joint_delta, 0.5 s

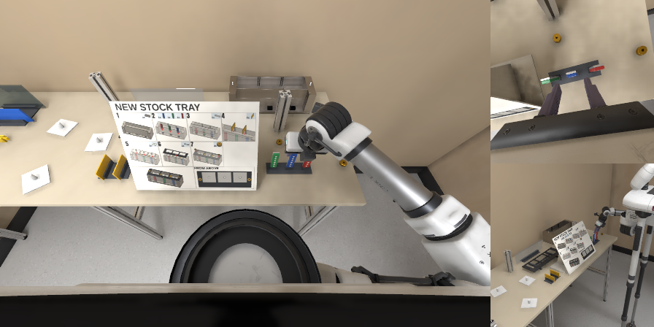R joints 101 86 -83 140 -101 81 41, 586 -164 136, 36 -1 -93, -3 -100 0, 44. Torso joints 686. Base. Head 0 57. Camera 239 0 613, 54 0 -84, 0 -100 0

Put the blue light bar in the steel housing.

R489479444480448474474500 B500500500
